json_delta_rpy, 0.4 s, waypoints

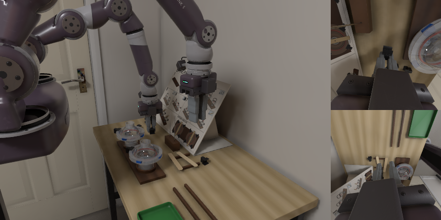R 485 -175 232, 1 0 -100, -96 -27 -1, 20. L 464 163 53, 1 0 -100, -99 12 -1, 11. Base. Camera 161 -704 483, 37 86 -35, 92 -40 -1

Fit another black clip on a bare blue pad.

{"right": {"position": {"x": 0.4, "y": 0.6, "z": -0.1}, "rotation": {"roll": -0.1, "pitch": 0.0, "yaw": 0.0}}, "left": {"position": {"x": -17.0, "y": 28.1, "z": 23.6}, "rotation": {"roll": 0.0, "pitch": 0.5, "yaw": -26.6}, "grip": 0.00}, "base": {"forward": 0.0, "left": 0.1, "turn_left": 0.0}}
